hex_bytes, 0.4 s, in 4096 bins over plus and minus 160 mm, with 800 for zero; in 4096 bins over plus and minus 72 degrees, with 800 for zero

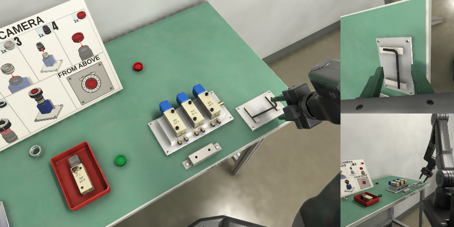R 318 718 404, -24 87 44, 42 50 -76, 47. Base. Camera 1594, -1 88 47, 100 1 0

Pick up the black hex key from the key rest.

7EB81492280B81B836E47800800800
